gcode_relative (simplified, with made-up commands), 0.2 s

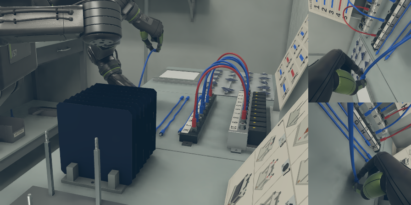R 404 12 23, -8 -27 -96, 96 -27 0, 0, tips 15 35 124, 16 56 125, 7 44 66, -9 41 58, -21 40 53. L 482 294 196, 15 54 -83, -96 27 0, 0, tips 14 -37 125, 16 -58 126, 7 -45 63, -10 -43 56, -22 -42 51. Base. Camera 475 -964 391, 1 95 -31, 100 0 2

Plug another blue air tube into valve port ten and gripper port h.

T1 G91 G1 X-0.2 Y0.1 Z0.9 A0.4 B0.0 C0.0 S0.4
T1 M100 (middle) 0.1 0.1 -1.8
T1 M100 (ring) -0.9 0.6 -1.4
T1 M100 (little) -0.4 0.8 -1.1
T2 G91 G1 X0.1 Y-0.9 Z-0.4
